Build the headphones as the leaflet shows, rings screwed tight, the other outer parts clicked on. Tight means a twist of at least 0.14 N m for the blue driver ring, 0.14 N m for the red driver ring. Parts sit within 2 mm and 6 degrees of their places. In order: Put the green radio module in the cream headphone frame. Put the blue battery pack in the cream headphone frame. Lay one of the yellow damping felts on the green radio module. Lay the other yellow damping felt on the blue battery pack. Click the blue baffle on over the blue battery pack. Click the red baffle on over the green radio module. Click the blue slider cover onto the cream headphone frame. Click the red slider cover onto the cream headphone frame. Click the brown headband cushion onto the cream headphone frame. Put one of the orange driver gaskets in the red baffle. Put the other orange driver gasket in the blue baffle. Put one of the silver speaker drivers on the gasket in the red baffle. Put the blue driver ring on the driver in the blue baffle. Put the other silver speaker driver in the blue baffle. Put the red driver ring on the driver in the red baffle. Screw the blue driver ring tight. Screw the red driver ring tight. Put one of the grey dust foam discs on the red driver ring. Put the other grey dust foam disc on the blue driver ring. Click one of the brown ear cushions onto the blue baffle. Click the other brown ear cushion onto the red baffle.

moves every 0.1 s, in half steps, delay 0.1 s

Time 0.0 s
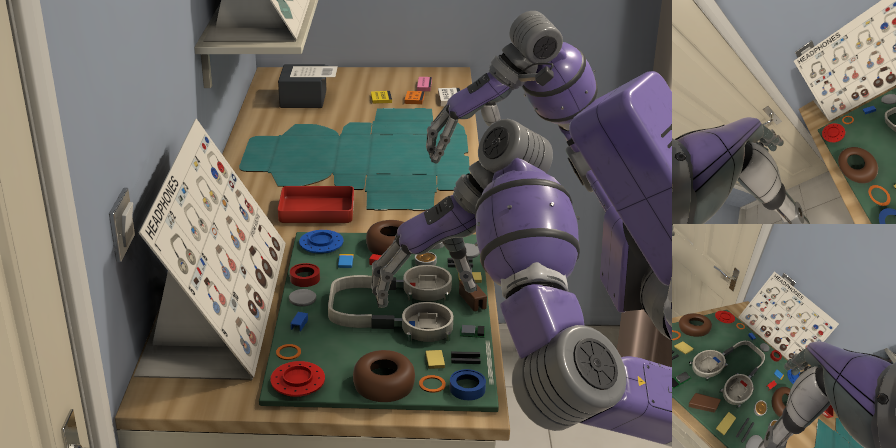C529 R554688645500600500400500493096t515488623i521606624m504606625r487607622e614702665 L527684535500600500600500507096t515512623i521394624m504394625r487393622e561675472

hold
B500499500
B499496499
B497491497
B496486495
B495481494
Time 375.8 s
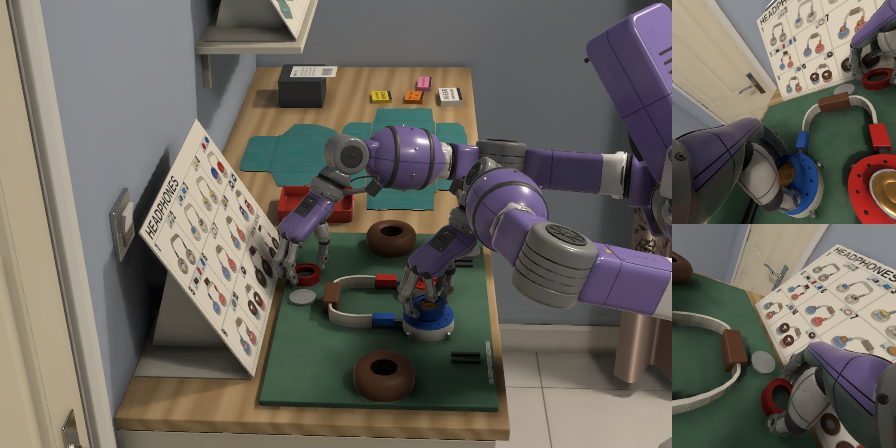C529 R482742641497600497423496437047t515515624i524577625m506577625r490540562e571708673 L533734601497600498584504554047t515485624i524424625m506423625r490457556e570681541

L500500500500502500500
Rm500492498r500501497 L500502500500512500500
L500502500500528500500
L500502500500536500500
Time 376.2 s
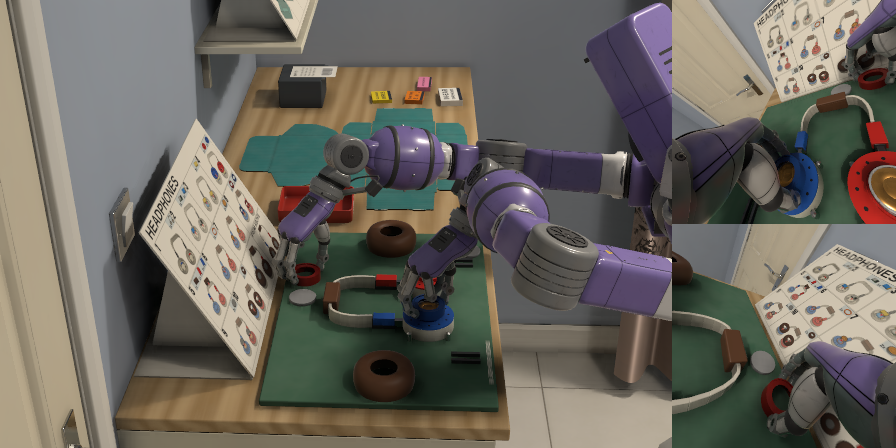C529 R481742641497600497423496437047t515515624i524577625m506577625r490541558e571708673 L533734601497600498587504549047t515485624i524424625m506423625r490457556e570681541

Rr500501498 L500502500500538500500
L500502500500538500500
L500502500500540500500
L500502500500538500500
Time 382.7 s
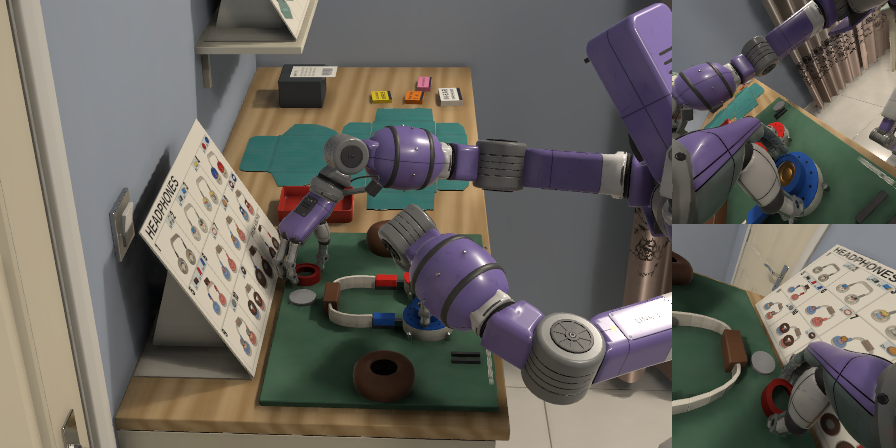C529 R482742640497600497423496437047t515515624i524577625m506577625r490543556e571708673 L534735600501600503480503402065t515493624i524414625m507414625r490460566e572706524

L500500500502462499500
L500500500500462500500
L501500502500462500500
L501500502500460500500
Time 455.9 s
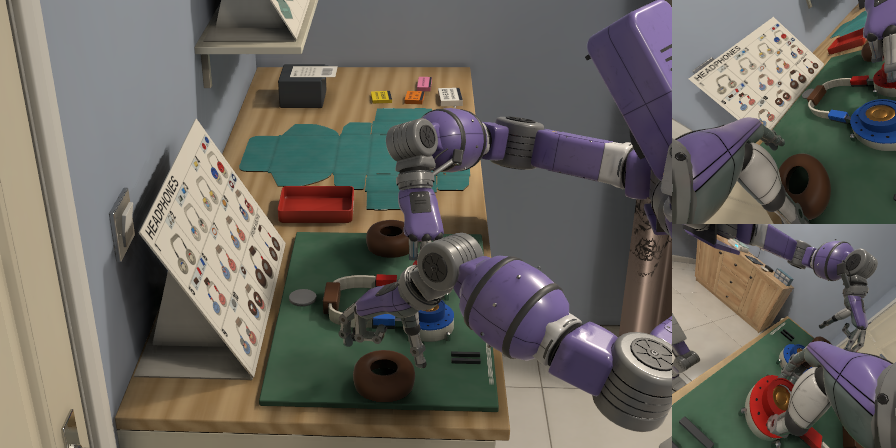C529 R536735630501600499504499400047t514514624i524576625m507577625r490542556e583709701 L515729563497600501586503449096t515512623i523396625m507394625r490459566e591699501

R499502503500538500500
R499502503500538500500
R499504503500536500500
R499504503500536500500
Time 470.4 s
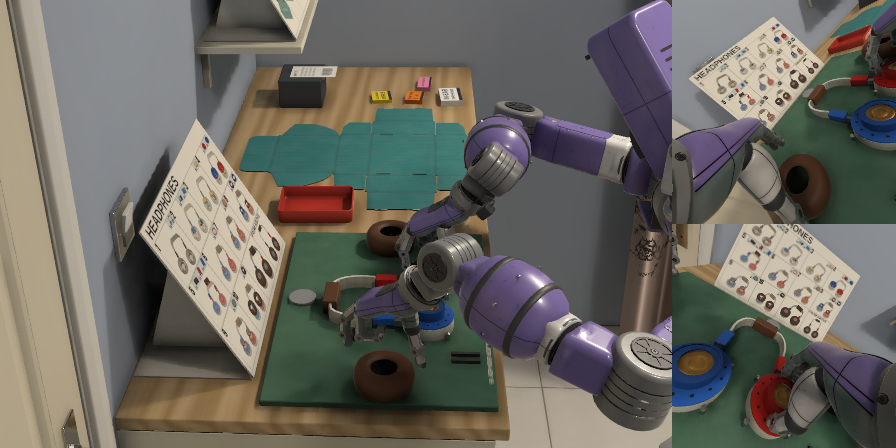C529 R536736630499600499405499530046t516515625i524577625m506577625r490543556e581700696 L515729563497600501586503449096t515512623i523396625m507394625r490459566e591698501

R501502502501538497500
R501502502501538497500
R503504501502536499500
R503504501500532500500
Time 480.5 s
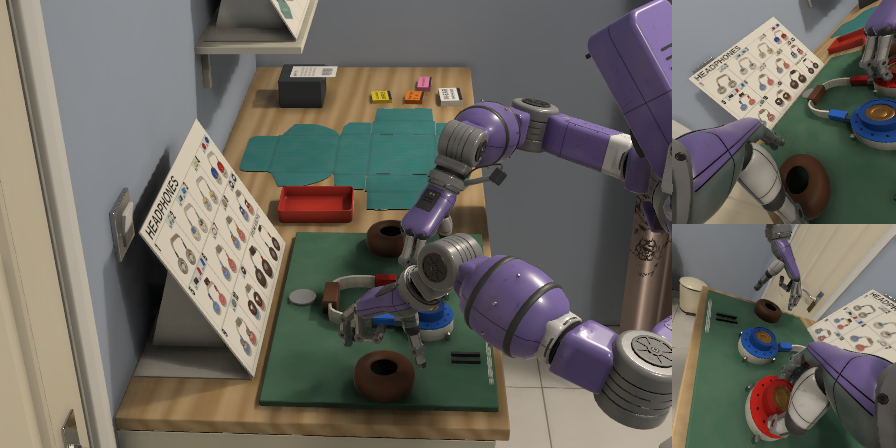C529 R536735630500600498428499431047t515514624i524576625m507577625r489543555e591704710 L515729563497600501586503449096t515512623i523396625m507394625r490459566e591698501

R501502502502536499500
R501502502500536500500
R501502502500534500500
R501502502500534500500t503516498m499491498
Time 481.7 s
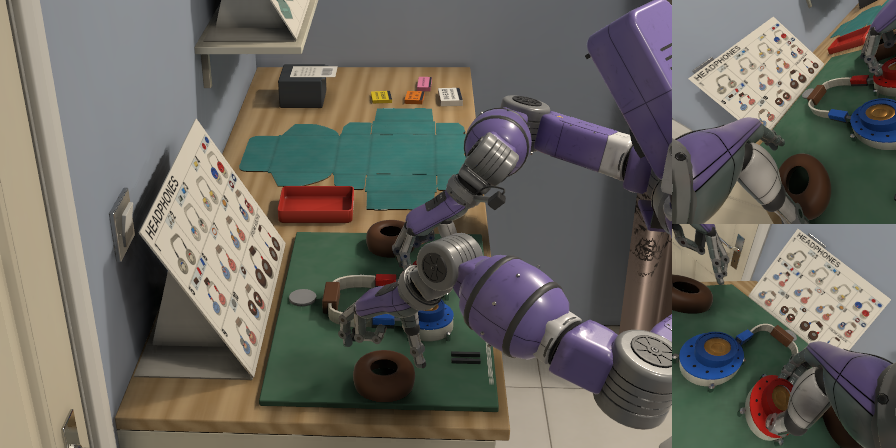C529 R535735630499600499400499500046t517515624i524576625m506577625r489543555e585700703 L515729563497600501586503449096t515512623i523396625m507394625r490459566e591698501

R503502501500536500500
R503502501502534499500
R502502499501534497500
R502502499501534497500
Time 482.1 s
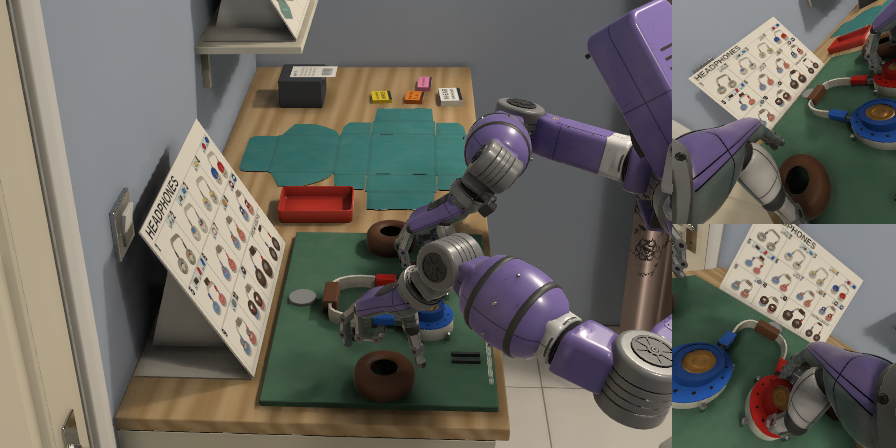C529 R535735630499600499403499525046t516515624i524576625m506577625r489543555e582699698 L515729563497600501586503449096t515512623i523396625m507394625r490459566e591698501

R504502501501536497500
R504502499502536499500t499515498
R504502499500536500500
R504502499500534500500
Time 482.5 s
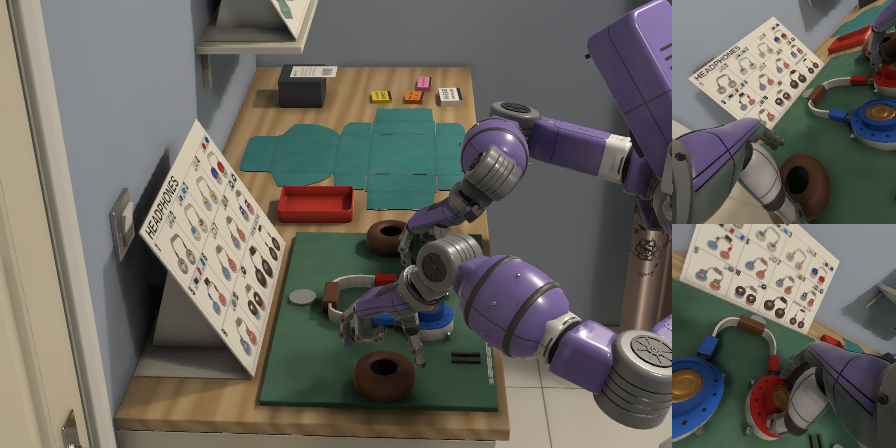C529 R535735630498600499413499549046t516515624i524576625m506577625r489543555e578698691 L514730563497600501586503449096t515512623i523396625m507394625r490459566e591698501

R504502499501528497500
R504504499501516497500
hold
R504502501
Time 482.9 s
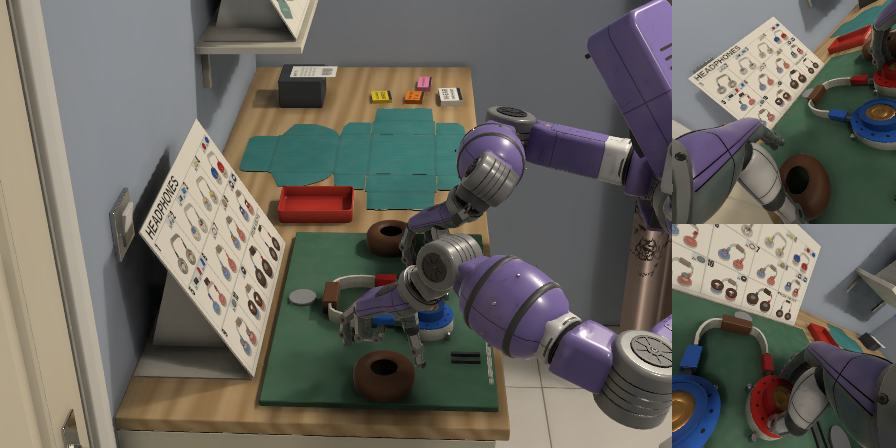C529 R535735630498600499423499563046t515515624i524576625m506577625r489543555e576699687 L514730563497600501586503449096t515512623i523396625m507394625r490459566e591698501

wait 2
R502500499500500500500t500509499i500494499m500494499
Rt500502500i500499500m500499500e500494500
R504500499501500497500t500499500i500501500m500501500 Le500500500
Rt500499500i500502500m500502500
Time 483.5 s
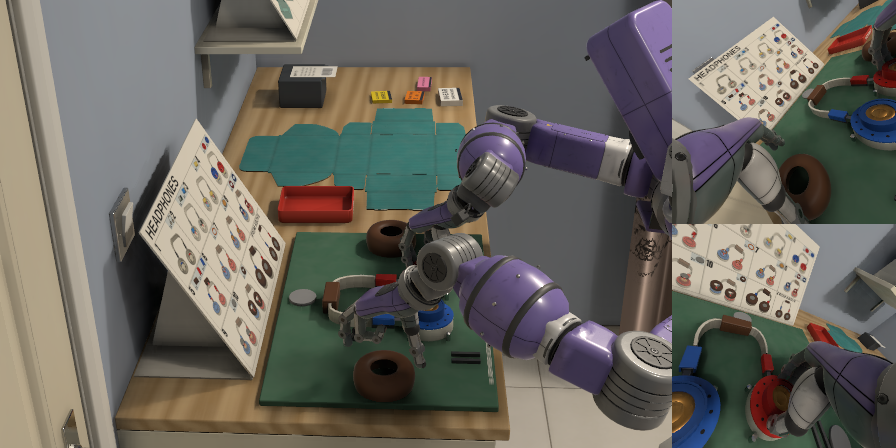C529 R535735631498600499423499563048t515514624i524577625m506578625r489543555e576698687 L515730563497600501586503449096t515512623i523396625m507394625r490459566e591698501

Rt500498500i499502500m500502500
Rt500497500i499502500m500502500
Rt500493500i499508500m500507500r500499503
Ri500509500r500499505
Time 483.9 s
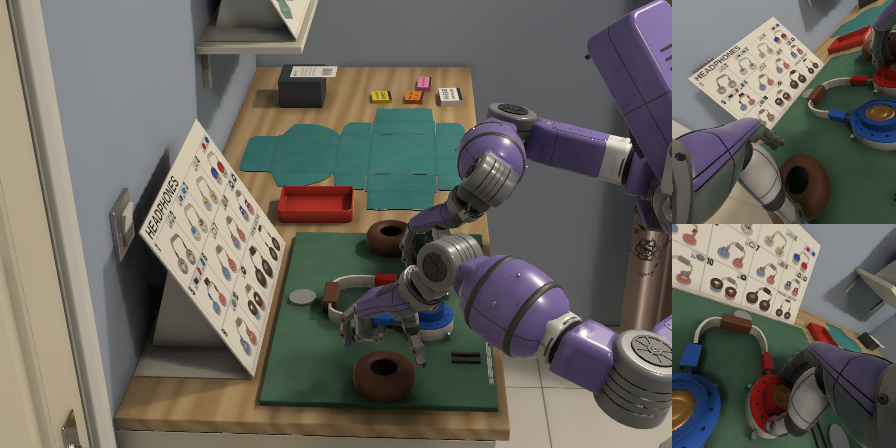C529 R536735630499600500423499563054t515512624i524580625m506581626r489543555e576697686 L515729563497600501586503449096t515512623i523396625m507394625r490459566e591698501

Rt500496500i500506500r501499505
Rt500499500i500501500r501499506
Rr500499505
Rr500499505e504492505
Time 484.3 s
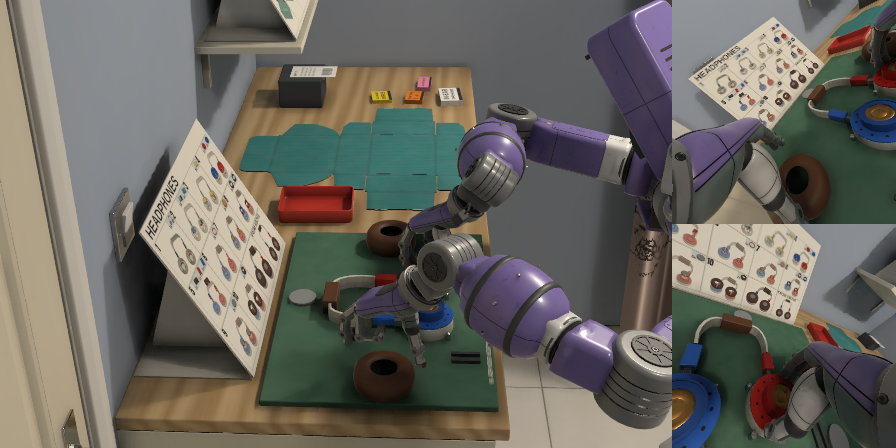C529 R536735630499600500423499563065t515507624i524587625m506587626r490541562e576697686 L515729563497600501586503449096t515512623i523396625m507394625r490459566e591698501

R500500500500494500500e505480509
R500500500500480500500e515464520
R500498500500466500500e523456530
R500500500500460500500e525468536
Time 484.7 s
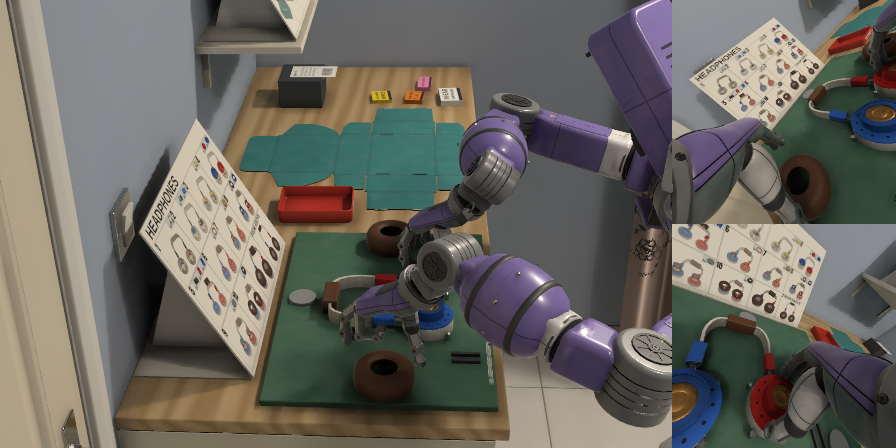C529 R536735630499600500417499556065t515507624i524587625m506587626r490540566e578693688 L515729563497600501586503449096t515512623i523396625m507394625r490459566e591697501

R500498500498460501500
R500498500498462501500
R500500500500460500500
R500500500500460500500
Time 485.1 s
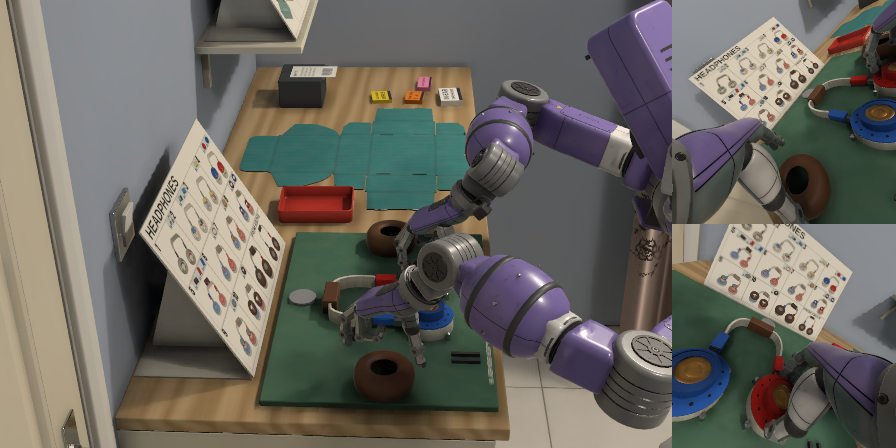C529 R536735630499600499405499530065t515507624i524587625m506587626r490540566e582690695 L515729563497600501586503449096t515512623i523396625m507394625r490459566e591698501

R500500500499462498500
R500500500500462500500
R500500500500460500500
R501500502498460501500
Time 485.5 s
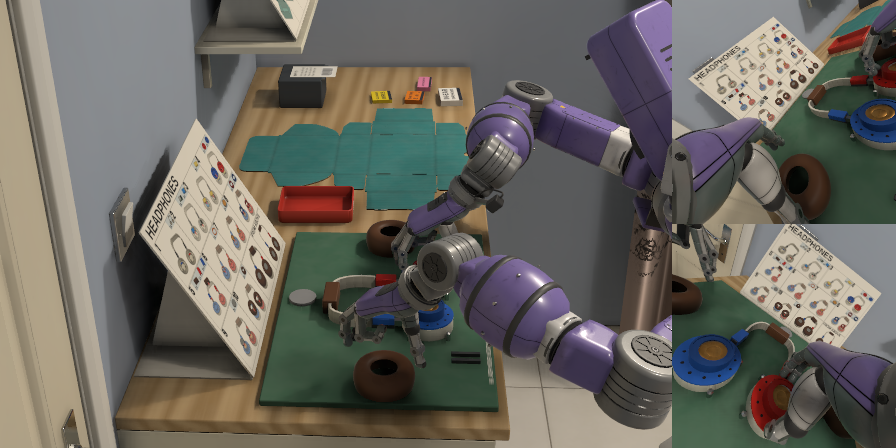C529 R536735630499600500400499502065t515507624i524587625m506587626r490540566e585692701 L515729563497600501586503449096t515512623i523396625m507394625r490459566e591698501

R501500502497462499500
R498500501500462500500
R499500498500462500500
R500500500500462500500
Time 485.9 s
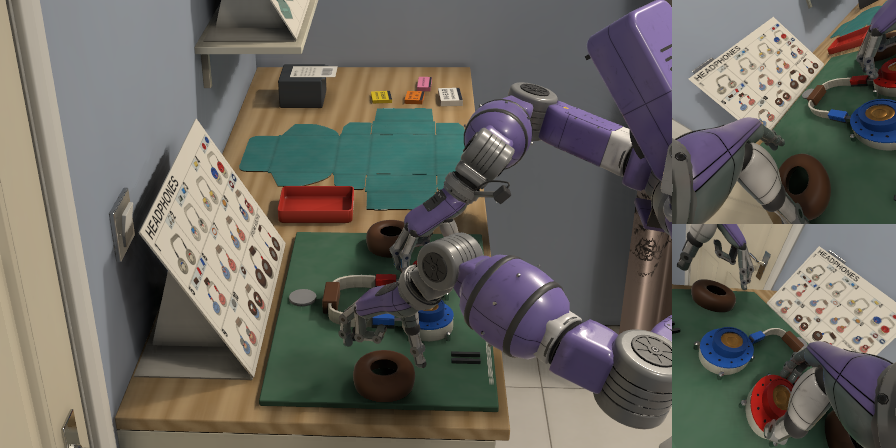C529 R536735630500600499403500474065t515507624i524587625m506587626r490540566e589695706 L515729563497600501586503449096t515512623i523396625m507394625r490459566e591698501

R499500503500462500500
R498500501500462500500
R499500498498460501500
R499500498498460501500
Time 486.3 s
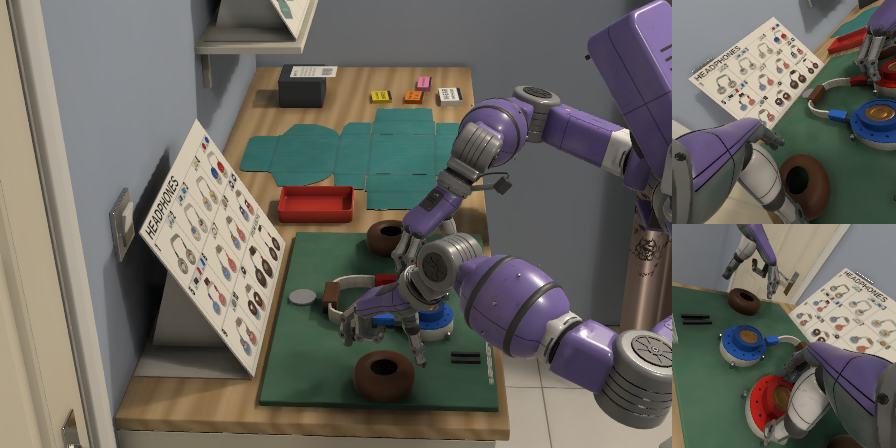C529 R536735630500600499414500448065t515507624i524587625m506587626r490540566e591698709 L515729563497600501586503449096t515512623i523396625m507394625r490459566e591698501

R498500501500460500500
R498500501499462498500
R498500501500462500500e497504497
R500500500500460500500
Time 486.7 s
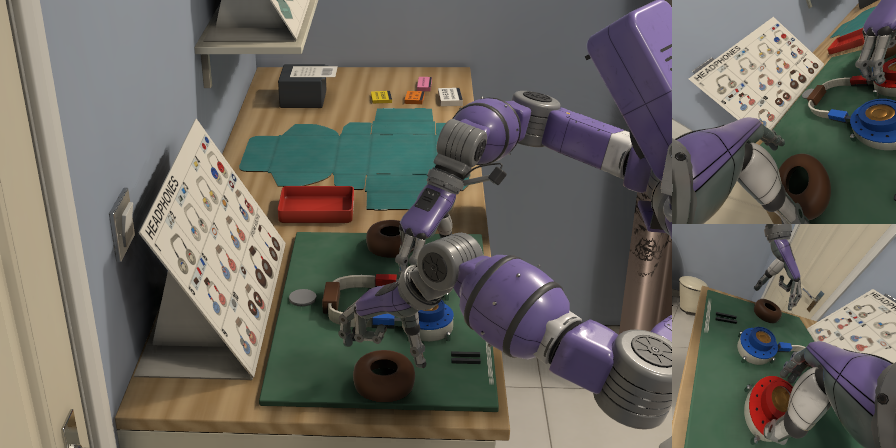C529 R535735630501600499432499427065t515507624i524587625m506587626r490540566e591701710 L515729563497600501586503449096t515512623i523396625m507394625r490459566e591698501

R500500500500460500500
R500502500500462500500
R501500502500462500500
R500500500500460500500
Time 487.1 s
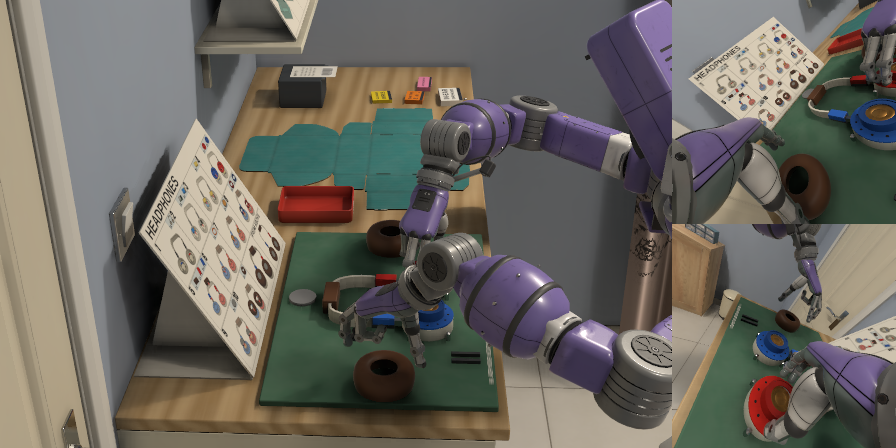C529 R535735630500600499456499410065t515507624i524587625m506587626r490540566e590703709 L515729563497600501586503449096t515512623i523396625m507394625r490459566e591698501

R499500498500460500500
R499500498500460500500
R500500500502462499500e485500480
R500500500502462499500
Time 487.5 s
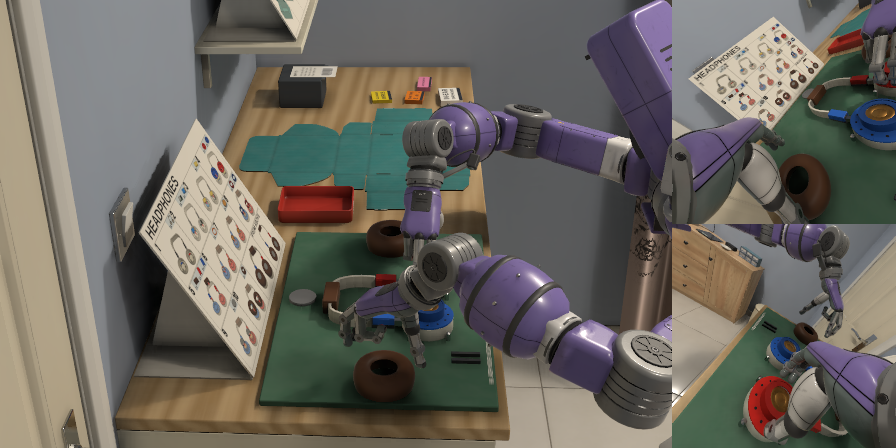C529 R535735630501600499483499401065t515507624i524587625m506587626r490540566e587705706 L515729563497600501586503449096t515512623i523396625m507394625r490459566e591698501

R500500500500462500500
R500500500500462500500
R500500500500462500500
R499500498500460500500
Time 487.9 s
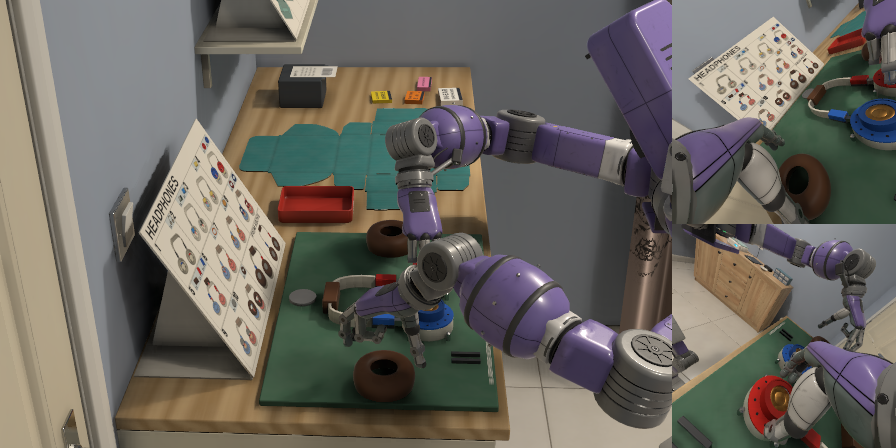C529 R536735630501600499511499401065t515507624i524587625m506587626r490540566e583706701 L515729563497600501586503449096t515512623i523396625m507394625r490459566e591698501

R499500498500466500500
R500500500502482499500
hold
hold
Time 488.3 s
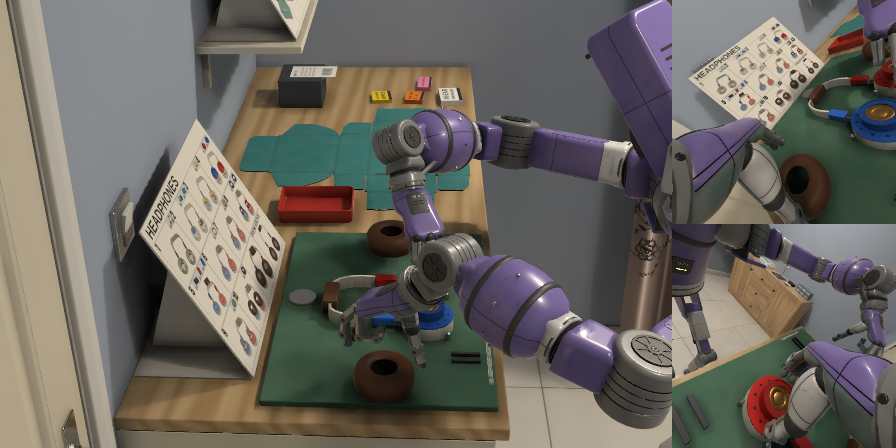C529 R536735630501600500529499404065t515507624i524587625m506587626r490540566e580706695 L515729563497600501586503449096t515512623i523396625m507394625r490459566e591698501

R500500500500500500500
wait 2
Rt500502500i500499500m500498500
Rt500505500i500495500m500495500
Rt500505500
Rt500505500i500495500m500495500
Rt500504500i500495500m500495500
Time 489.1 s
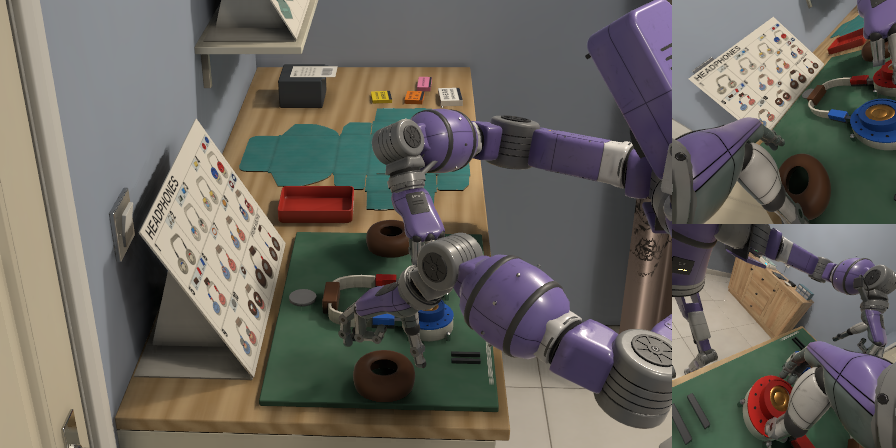C529 R536735630501600500529499404057t515510624i524583625m506583626r490540566e580706695 L515729563497600501586503449096t515512623i523396625m507394625r490459566e591698501

Rt500499500i500495500m500495500
Rt500499500i500495500m500494500
Ri500495500m500494500
Ri500499500m500494500
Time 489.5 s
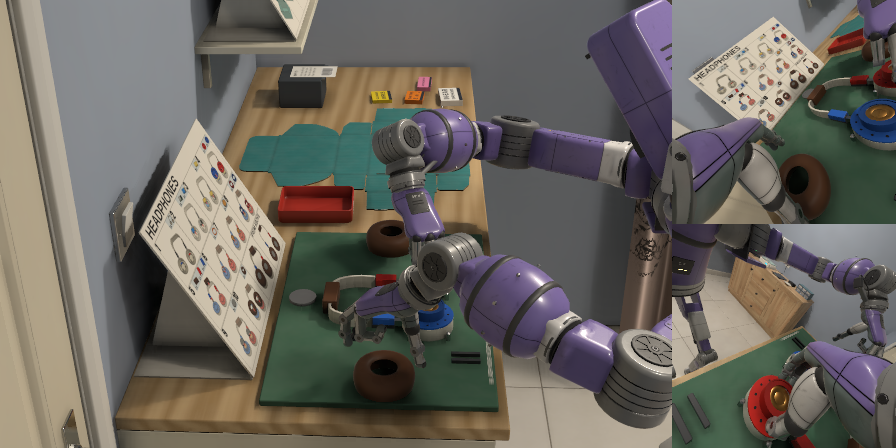C529 R536735630501600500529499404051t515511624i524578626m506577626r490540566e580706695 L515729563497600501586503449096t515512623i523396625m507394625r490459566e591698501

R500502500t500505500i500498500m500498499
Rt500512499i499496499m500496498r500500498
Rt501517498i499492498m500494497r500500497
R500502500t501517498i499492499m500493498
R500502500t501517498i499491499m500491498r500500497
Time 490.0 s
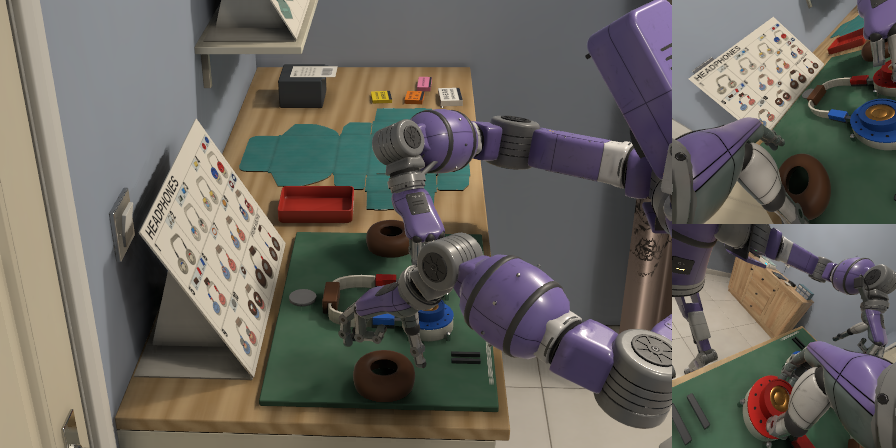C529 R536735630501600500529499404047t515513624i523576625m506575625r490540564e580706695 L515729563497600501586503449096t515512623i523396625m507394625r490459566e591698501

R500502500r500500497
hold
Rr500500497
hold
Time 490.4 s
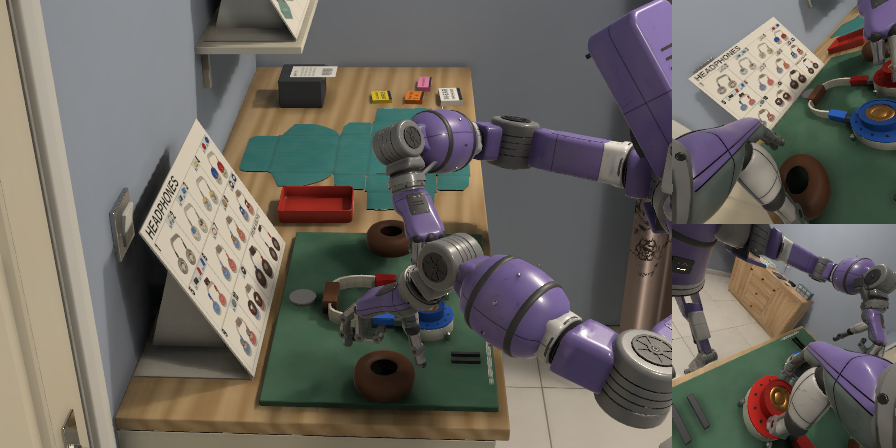C529 R536735630501600500529499404047t515513624i523575625m506574625r490540560e580706695 L515729563497600501586503449096t515512623i523396625m507394625r490459566e591698501

hold
Rr500501498
hold
R500502500500512500500
R500502500500526500500r500501498
R498502501500534500500
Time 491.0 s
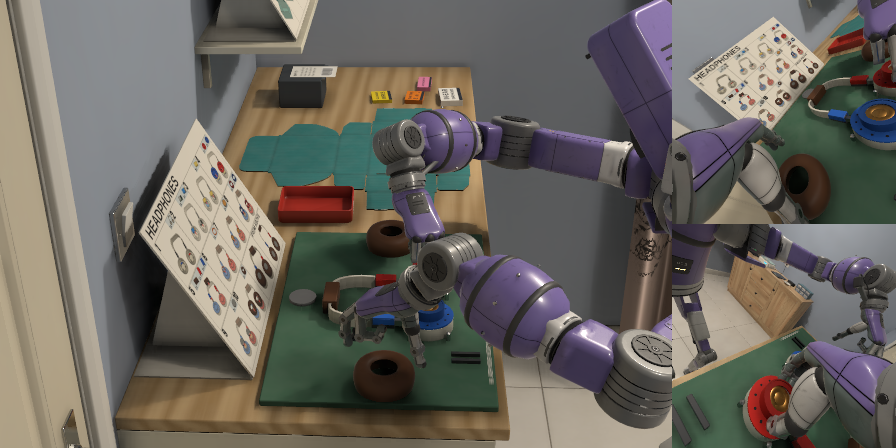C529 R536735630501600500527499404047t515513624i523575625m506574625r490541557e580706696 L515729563497600501586503449096t515512623i523396625m507394625r490459566e591698501

R498502501500536500500
R501502502500534500500
R501502502500536500500
R501500502500536500500
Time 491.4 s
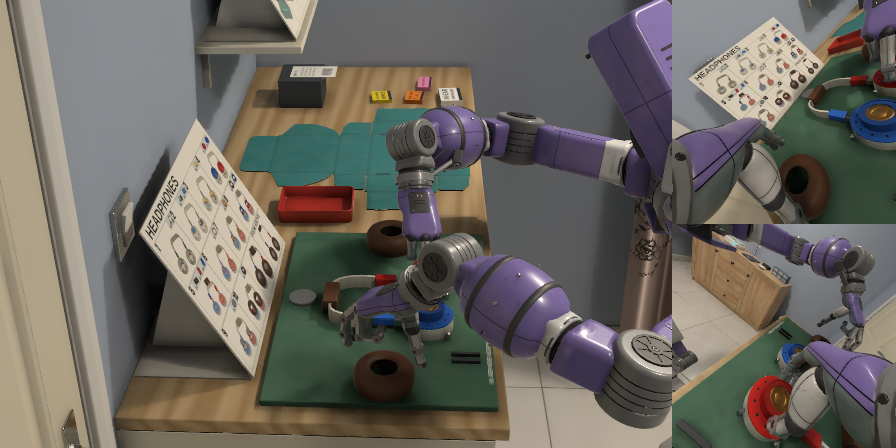C529 R535735630501600500502500400047t514513624i523575625m506574625r490542556e583707701 L515729563497600501586503449096t515512623i523396625m507394625r490459566e591698501

R501500502500536500500
R501502502500534500500
R501502502500536500500
R501500502500536500500
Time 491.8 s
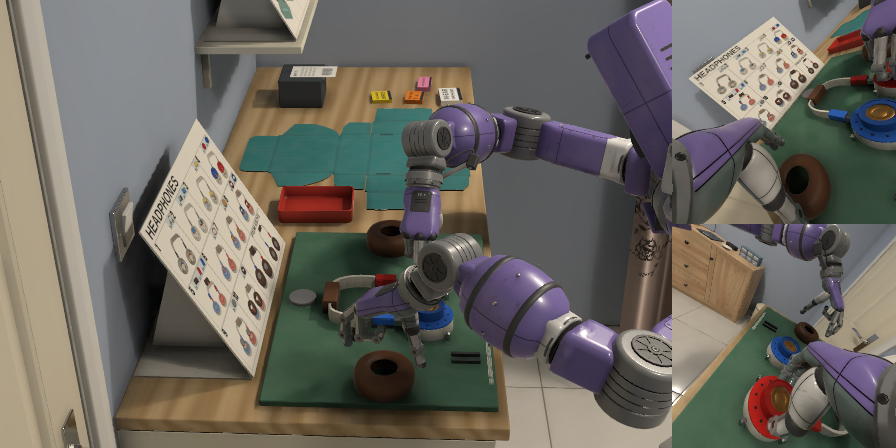C529 R535735630501600499477500403047t514513624i523575625m506574625r490542556e587706705 L515729563497600501586503449096t515512623i523396625m507394625r490459566e591698501

R501500502500534500500t504517498r500501500
R501502502500534500500
R501502502500536500500
R503502501500536500500
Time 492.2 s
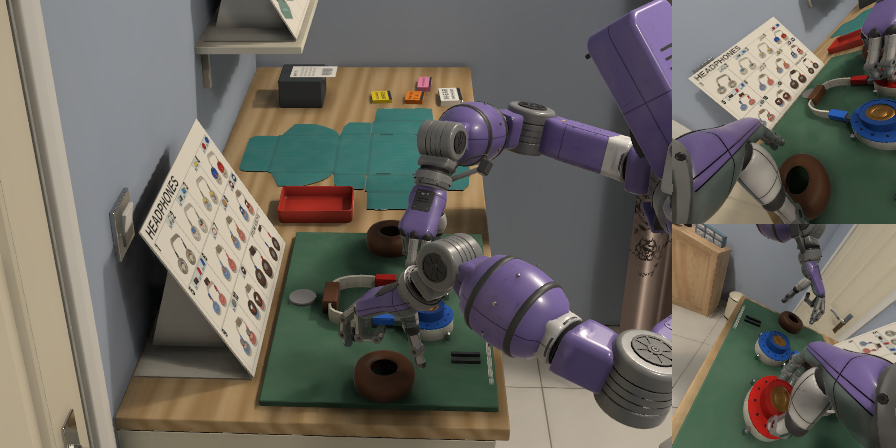C529 R535735630501600499453499412047t515513624i523575625m506574625r490543556e589705708 L515729563497600501586503449096t515512623i523396625m507394625r490459566e591698501

R503500501500534500500
R503500501500534500500
R503502501502536499500
R503502501502536499500
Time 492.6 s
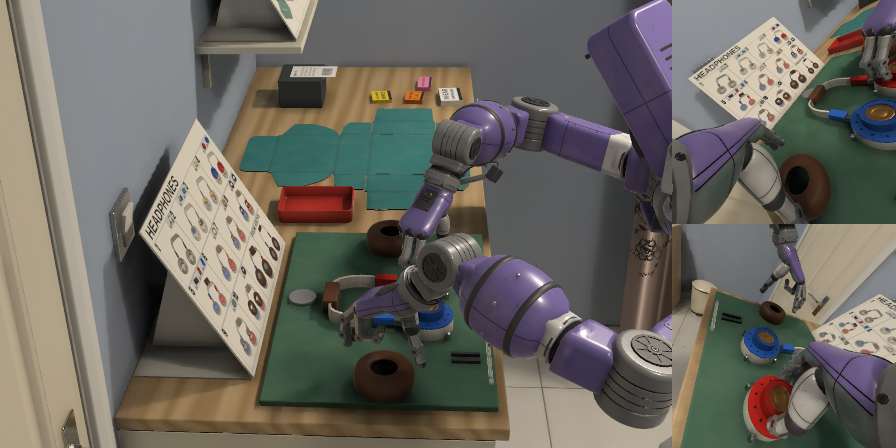C529 R535735630500600498432499426047t515513624i524575625m506574625r490543556e591703710 L515730563497600501586503449096t515512623i523396625m507394625r490459566e591698501

R502502499500534500500
R502502499500536500500
R503502501500536500500
R502502499502536499500
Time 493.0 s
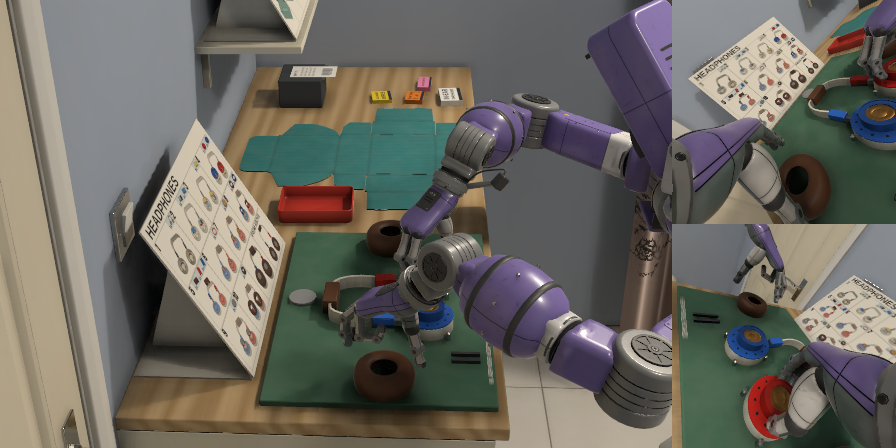C529 R535735630500600498416499446047t515513624i524576625m506574625r490543556e591702710 L515729563497600501586503449096t515512623i523396625m507394625r490459566e591698501

R504502499502534499500
R504500499502536499500
R504502499500536500500
R504502499500534500500
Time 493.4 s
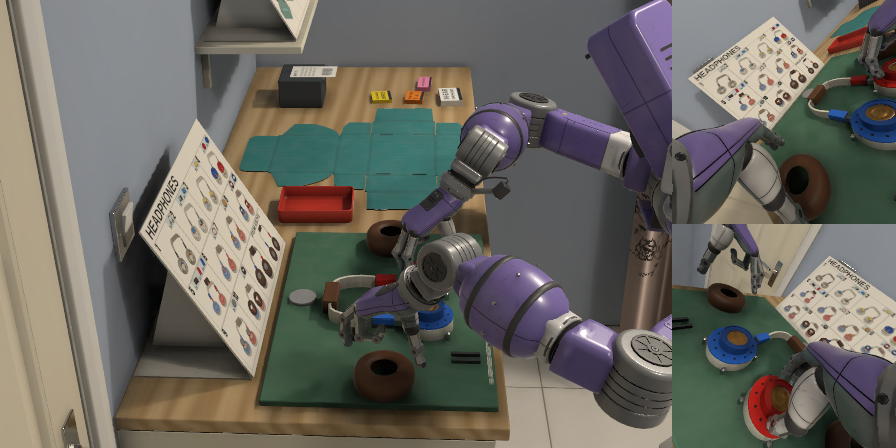C529 R535735631500600499405499469047t515513624i524576626m506575625r490543556e589700707 L515729563497600501586503449096t515512623i523396625m507394625r490459566e591698501

R504502499499534498500
R504502499501536497500
R504500499502536499500
R504502499502536499500
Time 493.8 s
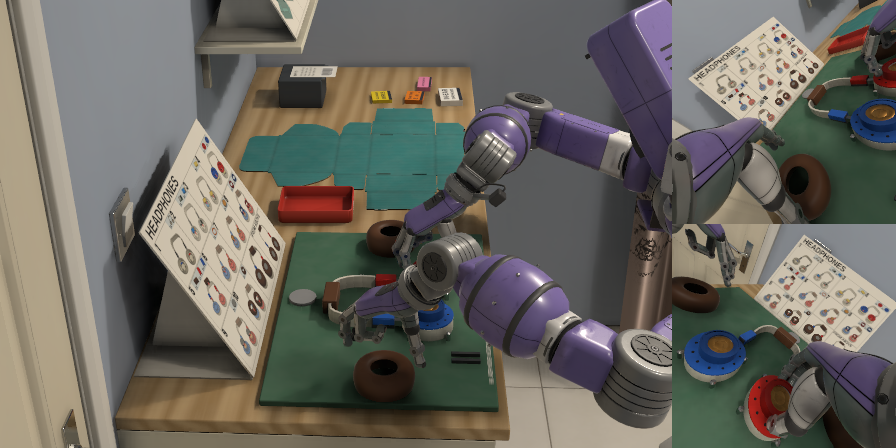C529 R535735631499600498400499494046t515514624i524576626m506575625r490543556e586699704 L515729563497600501586503449096t515512623i523396625m507394625r490459566e591698501

R504502499502534499500
R504502499502536499500
R504502499499534498500
R504500499499528498500
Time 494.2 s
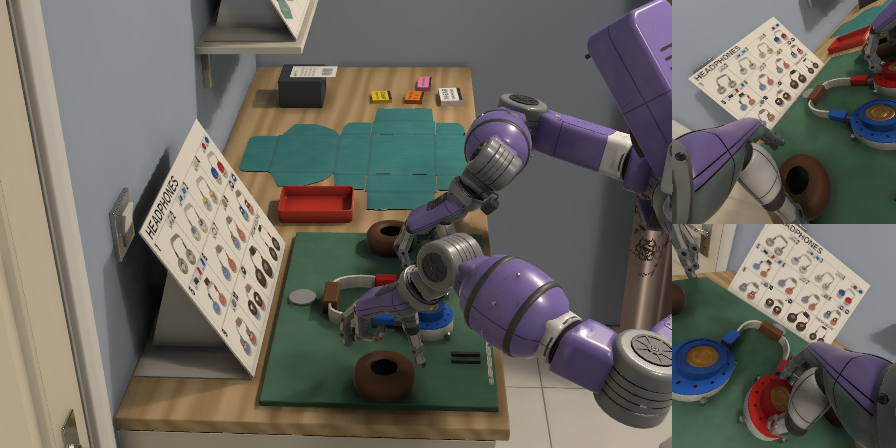C529 R535735631499600499402499519046t515514624i524576626m506575625r490543556e583698699 L515729563497600501586503449096t515512623i523396625m507394625r490459566e591698501

R504502499502520499500
R500500500500492500500
hold
hold
